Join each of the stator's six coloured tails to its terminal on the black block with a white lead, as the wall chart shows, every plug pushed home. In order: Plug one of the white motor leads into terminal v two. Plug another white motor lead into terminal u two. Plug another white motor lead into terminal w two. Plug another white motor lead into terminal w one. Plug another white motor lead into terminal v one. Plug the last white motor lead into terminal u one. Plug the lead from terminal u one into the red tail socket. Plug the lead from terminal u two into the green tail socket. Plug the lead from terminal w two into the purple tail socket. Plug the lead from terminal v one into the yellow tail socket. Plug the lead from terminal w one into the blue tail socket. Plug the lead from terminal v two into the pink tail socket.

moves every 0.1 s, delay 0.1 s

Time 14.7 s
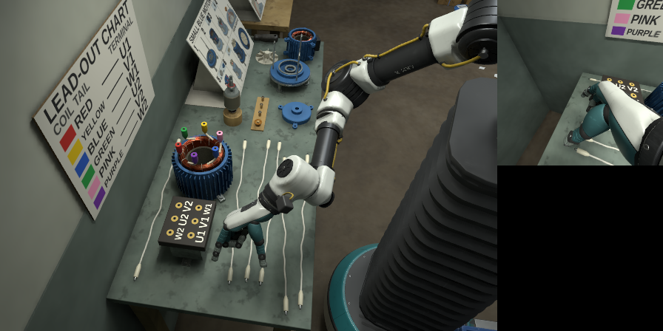C550 R489693346493582443401500513062t515494625i515598626m506544573r490540565l479539559e556649441

R488531513500499500500t500509499i500490499
R491533511500499500500t500508499i500490499
R493534507t500510500i500489500
R497532503t500512500i500487500
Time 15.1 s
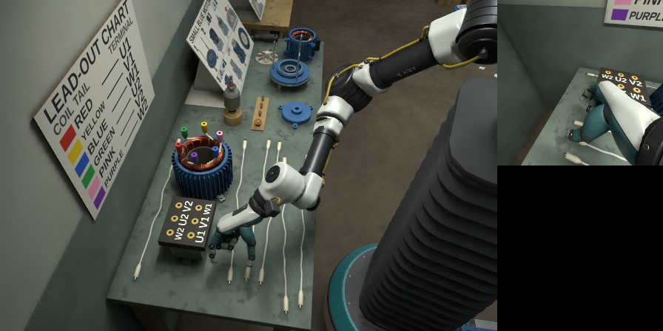C550 R484706352494582443401500512043t515506624i515585625m506544574r490540566l479539560e559651440

R499529501t500511500i500488500
R501522500t500509500i500495500
R501513499t500509500i500496500
R501506500t500506499i500491499m500500499l500500499
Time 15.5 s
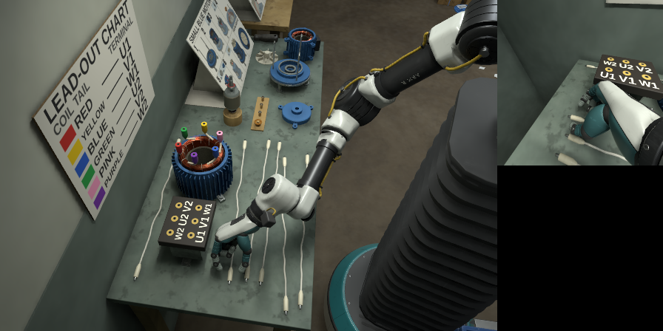C550 R483718353494582443401500511023t515520624i515571625m506544574r490540566l479539560e564657434

Rt502519494i503476493m500500497r500501498l500500497
Rt500505499i500496499m499500500r500501500l501500500
R501498499t501514497i501490497m500500499r500500499l501500499
Rt499491503i498513504m500500502r500500502l500500501
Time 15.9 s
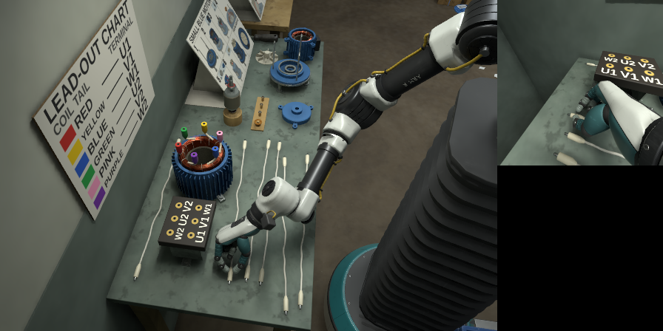C550 R483719353494582443401500511000t516534621i517555622m506544572r490541565l479539558e565658433

R501499499
R500500500500499500500r500500501
R500502500
R500504500t500499500
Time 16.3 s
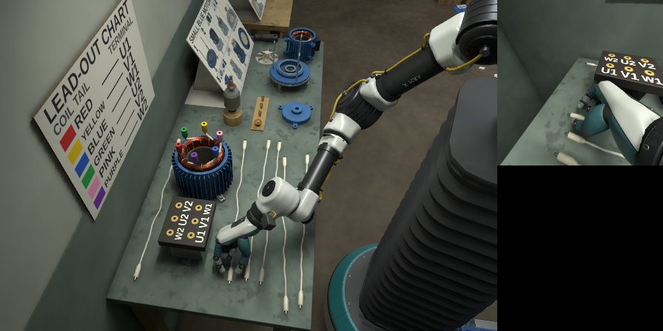C550 R483720353494582443401500511013t515527624i515567625m506544574r490540566l478539559e565658433

R501506501
R501506501500499500500
R500506502
R500506501
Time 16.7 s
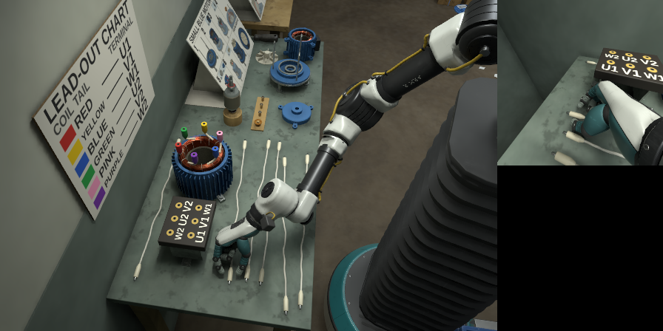C550 R483722353494582443401500510015t515526624i515567626m506544574r490540566l478539559e565659432

R501505501
R501503500
R501502500501499500500
hold
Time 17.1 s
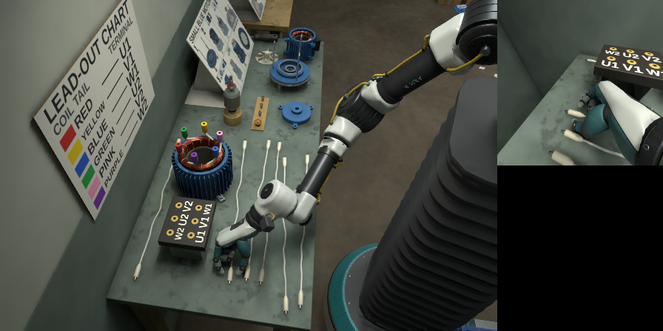C550 R483724354495582443400500510015t516526624i516567626m506544574r490540566l478539559e566659431

Ri499501500
hold
Rt499499501
Rt498499501
R501500499
R501500499t498499500
hold
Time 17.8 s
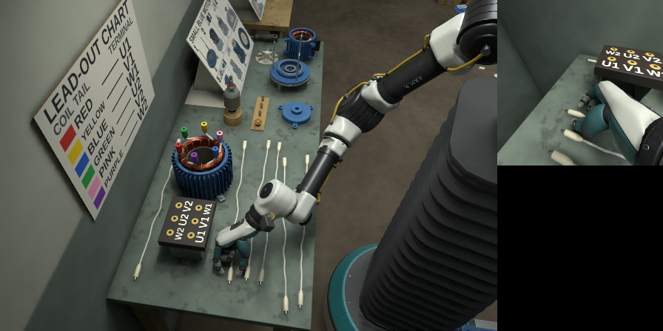C550 R483724354495582443400500509014t516526625i515568626m506544574r490540566l478539559e565659431

hold
Rt499505500i500495500
hold
Rt499506500i500494500
Rt499506500i500494500
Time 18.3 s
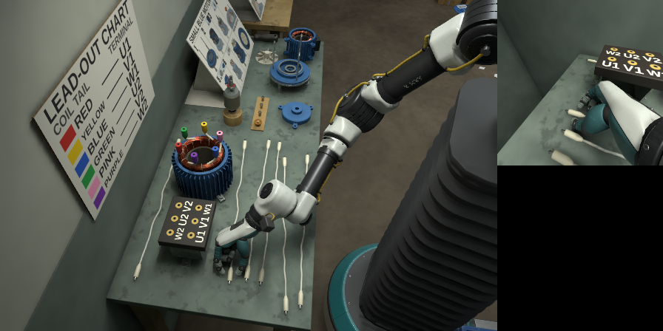C550 R483724353495582443400500509011t516529625i515565626m506544574r490540566l478539559e565659431

Rt499506500i501494500
Rt499506499i501493499
Rt499507499i501493500
Rt499505499i500499500
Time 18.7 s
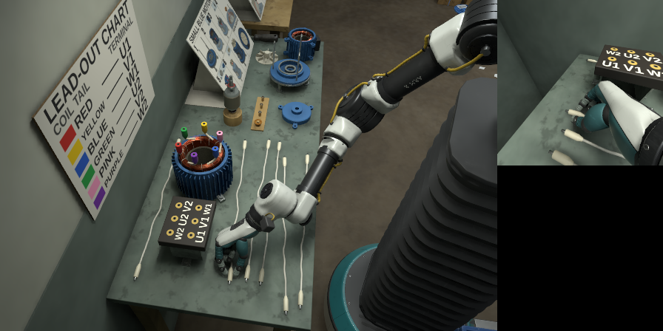C550 R483724353495582443400500509002t516534625i516558626m506544574r490540566l478539559e565659431

Rt500512496i502490496m500500499r500500499
Rt501521491i504480490m500500497r500500497l501500498
Rt502529487i505472486
Rm500500497r500500497l501500497
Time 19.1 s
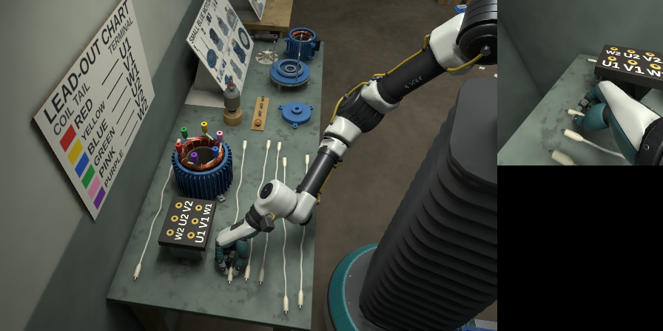C550 R483724353495582443400500509000t517536625i517556625m506544573r490540565l479539559e565659431

Ri504474487m500500497r500500497
Rm500500497r500500497l500500498
R501499500m500500497r500500497l500500498
R501498500
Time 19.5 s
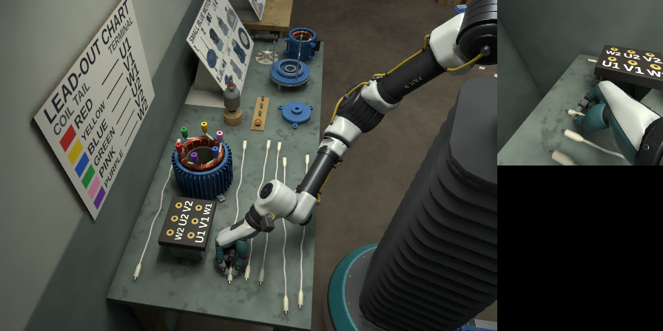C550 R483724353495582443400500509000t516537624i516555625m506544569r490540561l479540555e565659431

R501496500m500500497r500501497l500501498
R501492500t503527488i505476488m500500497l500501498
R501491501t501518492i503483491m500500497l500501498
R501490500t500514494i502487494m500501498r499501499
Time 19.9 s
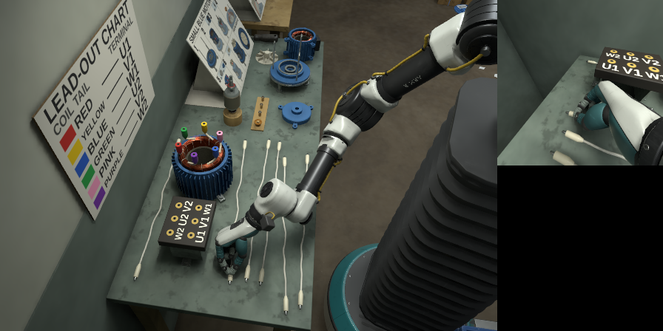C550 R483722353495582443400500509000t517543622i517550623m506544566r490541558l479540553e565659433

R501487498r499502499
R501487499t499499502i497502502m500499510r500499509l501498508
R501486499
R501488499t502498502i494501501l500499506
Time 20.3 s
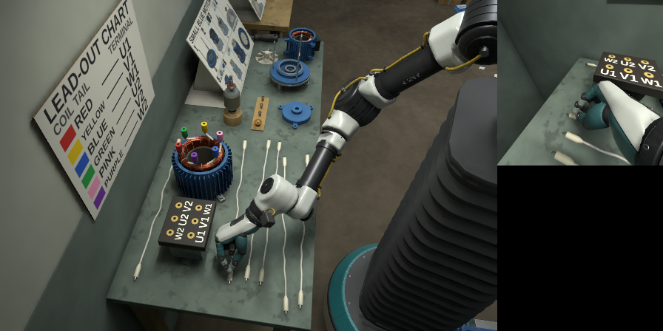C550 R483718354495582443400500509000t513545622i523549624m506544566r490541559l479540554e564657435

R501490499t504510496i500488495m500501501r500500501l500501500
R500492499t505522491i504477490m500500497r500500497l500500497
Rt506528486i506472485l501500497
R501497499t506527487m500500497r500500497l501500497
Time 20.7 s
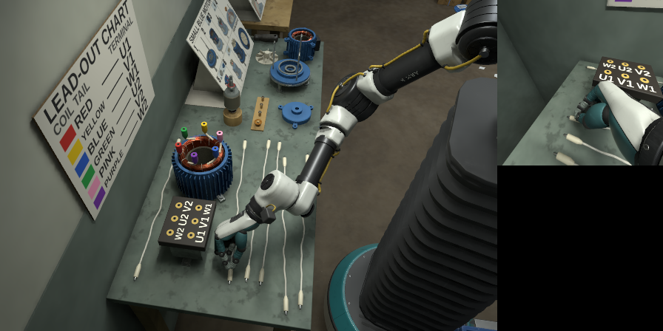C550 R483715354495582443400500509000t512542624i517550625m506544572r490540565l479539558e562655437

Rm500500497r500500497
Ri505475486m500500497r500500497l500500498
Rm500500497r500500497l500500498
Rm500500497
